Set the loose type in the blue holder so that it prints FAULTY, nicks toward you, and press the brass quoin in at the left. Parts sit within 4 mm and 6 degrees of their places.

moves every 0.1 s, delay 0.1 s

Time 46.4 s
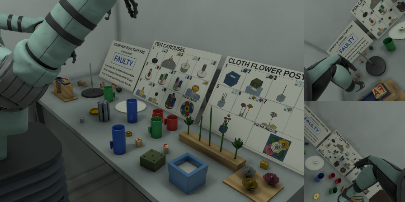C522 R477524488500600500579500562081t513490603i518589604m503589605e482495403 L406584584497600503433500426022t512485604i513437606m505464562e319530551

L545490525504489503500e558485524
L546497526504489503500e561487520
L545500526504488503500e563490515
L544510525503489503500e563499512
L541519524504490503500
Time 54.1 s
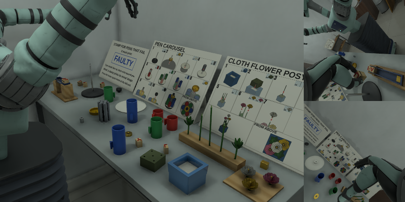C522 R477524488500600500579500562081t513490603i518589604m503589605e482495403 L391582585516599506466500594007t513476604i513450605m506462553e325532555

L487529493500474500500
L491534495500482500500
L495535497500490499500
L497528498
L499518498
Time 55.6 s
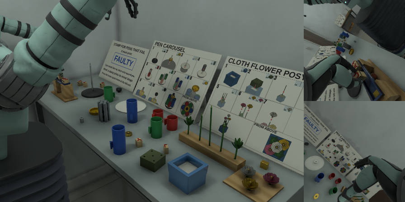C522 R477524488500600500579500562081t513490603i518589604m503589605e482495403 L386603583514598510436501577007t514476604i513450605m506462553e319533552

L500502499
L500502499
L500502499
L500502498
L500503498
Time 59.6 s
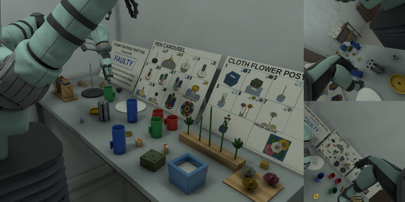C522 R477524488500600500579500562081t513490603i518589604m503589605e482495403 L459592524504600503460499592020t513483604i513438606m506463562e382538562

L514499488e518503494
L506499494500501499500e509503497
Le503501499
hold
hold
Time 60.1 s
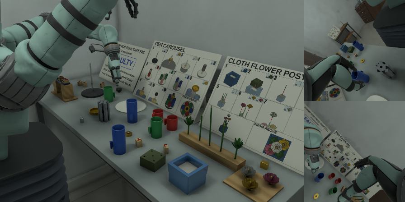C522 R477524488500600500579500562081t513490603i518589604m503589605e482495403 L464592519504600502462499593020t513483604i513438606m506463562e387539560

hold
hold
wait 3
B500496498
L499499499 B498485490
B496470480
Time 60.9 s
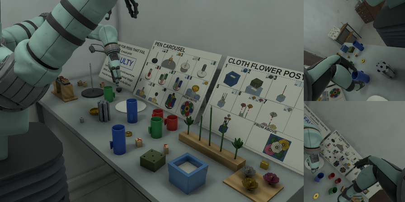C522 R479524484501600499580500560081t513490603i518589604m503589605e483495399 L467593516505600501464500593020t513483604i513438606m506463562e390539557

B494457473
B493449468
B493448467
B494454470
B495465477
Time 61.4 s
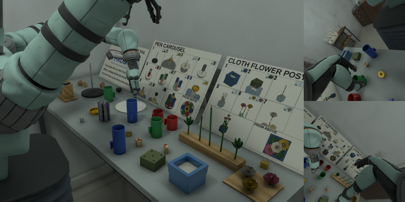C522 R498524447500600501586500551081t513490603i518589604m503589605e491495365 L489592481504600503474499597020t513483604i513438606m506463562e416539533

B497480487
hold
hold
hold
hold
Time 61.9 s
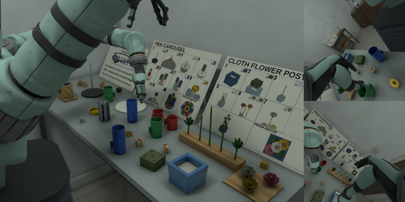C522 R499524444500600500587500549081t513490603i518589604m503589605e492495359 L491592477505600501476500597020t513483604i513438606m506463562e421539528

hold
hold
hold
hold
hold
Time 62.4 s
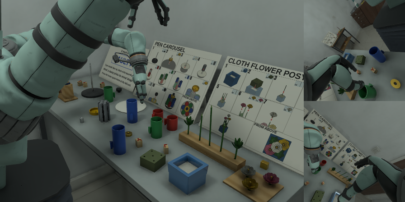C522 R500524443500600500587500549081t513490603i518589604m503589605e492495358 L492592476505600502476499597020t513483604i513438606m506463562e421539527

hold
L506499492500501500500t500503500i500497500
L513499484
L521501476500502500500
L527504470500503500500
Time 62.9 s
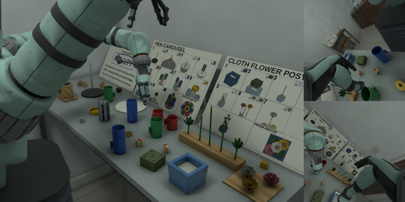C522 R499524443500600500587500549081t513490603i518589604m503589605e492495358 L497593470504600501478500598024t513485604i513436606m506463562e428540523

L531510466500504499500
L532517464500504499500
L529527467500503500500
L524536473500502501500
L515539483500501501500
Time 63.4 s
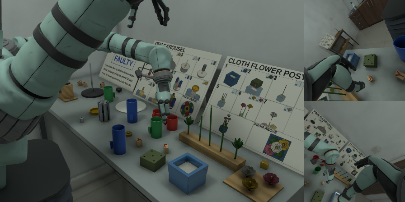C522 R500524442500600500587500549081t513490603i518589604m503589605e492495359 L514605453502600501485499599024t513486604i513435606m506463562e446549505

L507536491
L502528497499500501500
L499518500
L498508500
L499502500500500500500
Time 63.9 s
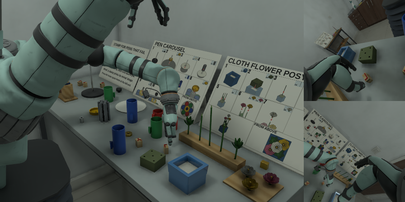C522 R500524443500600500587500549081t513490603i518589604m503589605e492495358 L516619451500600500485500599024t513486604i513435606m506463562e449558500

hold
hold
L497501500
L495504500
L494507500
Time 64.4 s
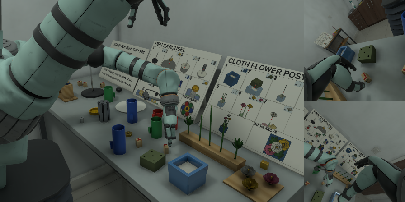C522 R500524443500600500587500549081t513490603i518589604m503589605e492495358 L515621451500600500485500599024t513486604i513435606m506463562e449559500

L494509500
L496509500
L497508500
L498506500
L499503500
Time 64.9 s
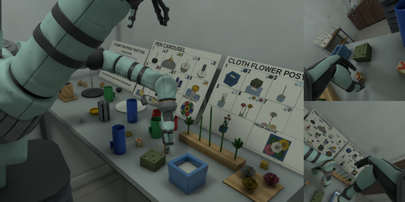C522 R500524443500600500587500549081t513490603i518589604m503589605e492495358 L514626451500600500485500599024t513486604i513435606m506463562e448562501

L499501499
L498499499
hold
hold
Lt500496500i500503500
Lt500494500i500506500
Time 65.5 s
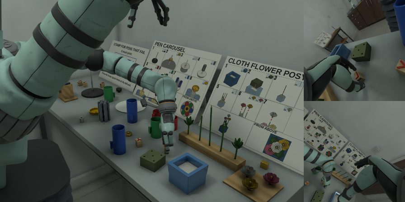C522 R500524443500600500587500549081t513490603i518589604m503589605e492495358 L514626451500600500485500599024t513485604i513436606m506463562e448562500

hold
Lt500495500i500506500
Lt500496500i500506500
Lt500496500i500506500
Lt500496500i500506500
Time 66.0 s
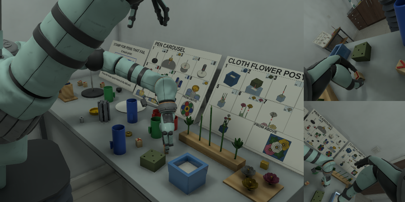C522 R500524443500600500587500549081t513490603i518589604m503589605e492495358 L514626451500600500485500599012t513478605i513445606m506463562e448562500

Lt499498500
Lt500497499i501505498
L499498500t500492498i501509497m500500498
L499493500t501489497i502511496m500500497
L498486501i501510497
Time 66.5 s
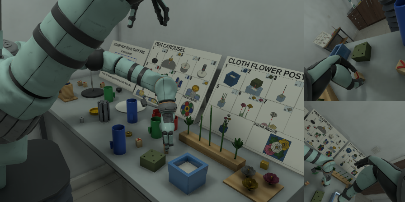C522 R500524443500600500587500549081t513490603i518589604m503589605e492495358 L514625451500600500485500599010t513478604i513447605m506463561e448562501

L494476504500499500500t501488497i501511497m500500497
L490468508500496500500m500500497
L481465518500492500500
L472465527500488500500
L467469533500486500500m500500497
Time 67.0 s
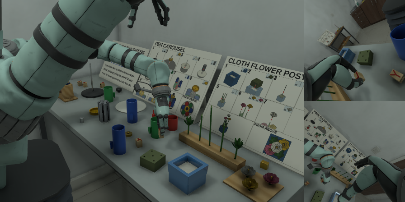C522 R500524442500600500587500549081t513490603i518589604m503589605e492495358 L507610458501600500474500597010t513477604i513448606m506463557e439550514

L464475536500484501500
L462480538499483501500
L462484539499483501500m500500498
L461486539500483501500
L461488539500483501500
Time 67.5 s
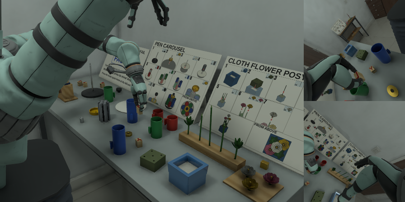C522 R500524443500600500587500549081t513490603i518589604m503589605e492495358 L487599479501600500445501584010t513477604i513448606m506463554e412539532

L461490539500482502500m500499499
L461491539500482502500
L461492539500482501500
L461493540500482501500
L460494539500483501500
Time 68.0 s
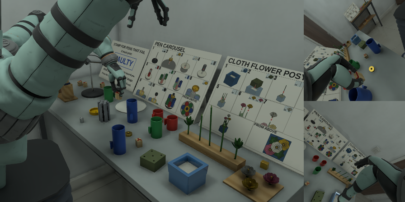C522 R499524443500600500587500549081t513490603i518589604m503589605e492495358 L464595503501600500418501558010t513477604i513448606m506462553e380534537

L460495539500483501500
L461495540500482501500
L461495540501482501500
L461496540501482501500
L461497540500482501500
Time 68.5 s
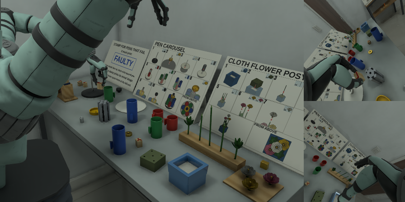C522 R499524443500600500587500549081t513490603i518589604m503589605e492495359 L445593523501600500405501531010t513477604i513448606m506462553e352531529

L461497540500482501500
L460497540501482501500e469500480
L460497539501482501500
L461497539500482501500
L461498539500482501500
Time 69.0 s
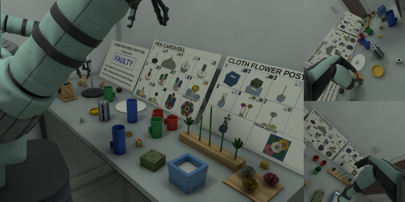C522 R499524443500600500587500549081t513490603i518589604m503589605e492495359 L421592547500600499400500494010t513477604i513448606m506462553e336530518

L461499539501482500500
L461499539501482500500e488501488
L461498539501482501500e491501491
L461499539501482501500e495501495
L461499539501482501500e497501497
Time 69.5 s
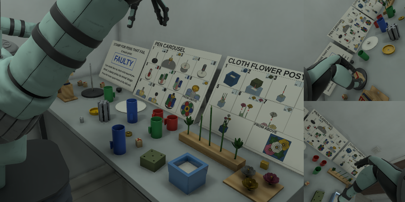C522 R499524443500600500587500549081t513490603i518589604m503589605e492495359 L402593567500600499407500464010t513477604i513448606m506462553e329530511

L461500539501482501500
L462501538500482500500
L467504533501484500500
L474508526501488501500
L486512515501493501500
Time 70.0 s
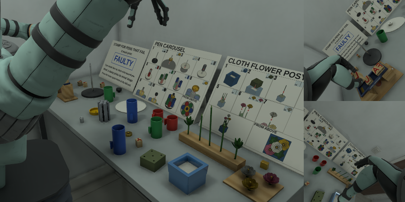C522 R499524443500600500587500549081t513490603i518589604m503589605e492495358 L383596587500600499422500437010t513477604i513448606m506462553e330530512

L496512504
L500507499
hold
hold
L500498499
hold
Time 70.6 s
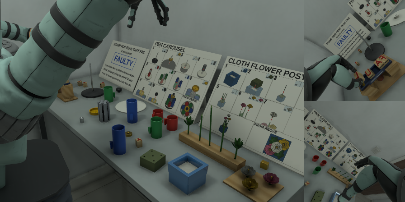C522 R499524443500600500587500549081t513490603i518589604m503589605e492495358 L382599588500600500423500436010t513477604i513448606m506462553e331531513

hold
hold
hold
L500497498
L500497497
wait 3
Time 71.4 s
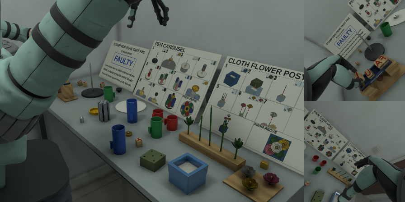C522 R499524443500600500587500549081t513490603i518589604m503589605e492495358 L382599587500600500423500436010t513477604i513448606m506462553e331531513

L501505499e501505504
L502511500
L501509499
L501504498500499500500
L501501498
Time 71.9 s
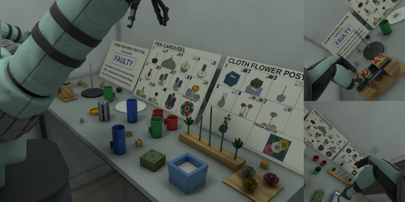C522 R499524443500600500587500549081t513490603i518589604m503589605e493495358 L383604587500600500423500436010t513477604i513448606m506462553e331532515

L500501498
L499501498
L500501499
L500501499
L500502498
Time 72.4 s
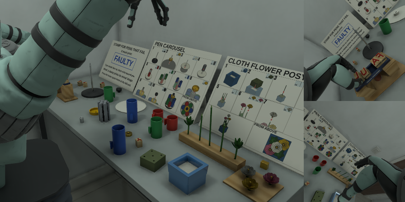C522 R499524443500600500587500549081t513490603i518589604m503589605e492495358 L383605587500600500424500436010t513477604i513448606m506462553e332532515

L500503498
L500504498
L502502496
L504500493
L505498491
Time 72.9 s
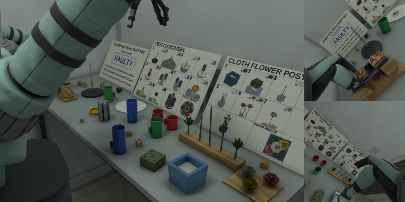C522 R499524443500600500587500549081t513490603i518589604m503589605e492495358 L385608586500600500424500436010t513477604i513447606m506462553e332532515

L507497490
L507498491
L505498492
L504498493
L503499495
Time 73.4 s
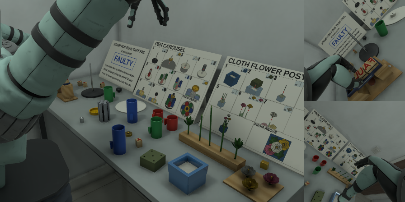C522 R499524443500600500587500549081t513490603i518589604m503589605e492495358 L388608582500600500424500436010t513477604i513447606m506462553e332530515

hold
L500499498
hold
hold
Lt501491498i501508498
Lt500497499i500503499
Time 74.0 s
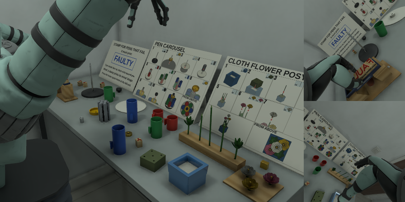C522 R499524443500600500587500549081t513490603i518589604m503589605e492495358 L388608582500600500424500436012t512478604i513446606m506462553e332530515

Lt500501500i500499500
Lt500501500i500499500
Lt500502500i500498500
L500497499t500502500i500498500
L500492499t501506500i500493500m500500501
L499487500t501508500i500490500m500501505
L501481506500499500500t500506500i500492500m500502506
L504478515500498500500t500503500m499501506e505502505
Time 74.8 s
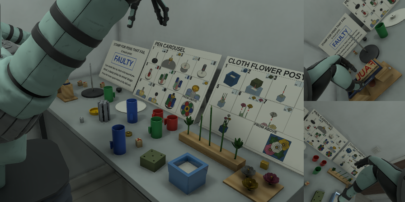C522 R499524443500600500587500549081t513490603i518589604m503589605e492495358 L388603583500600500424500435023t513485604i513437606m506463557e332529514

L508484531501496500500m499500505
L511493545501494500500
L513501550500493500500
L513507550500492500500m500500501
L512515547502493500500
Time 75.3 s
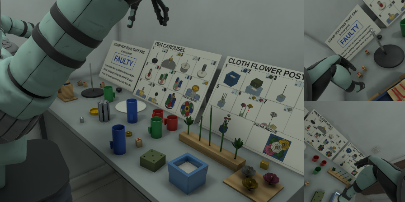C522 R499524443500600500587500549081t513490603i518589604m503589605e492495359 L394601606500600498431499427025t513486604i513435606m505464562e349533528

L510523542502494501500
L507530529502495501500
L504532516
L500527507
L498518501
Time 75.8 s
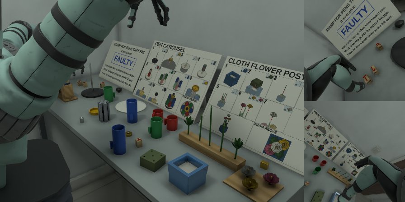C522 R500524443500600500587500549081t513490603i518589604m503589605e492495358 L398617620500600499436499423025t513486604i513435606m505464562e368546537

L498508499501499500500
L500501498
hold
hold
L500501498
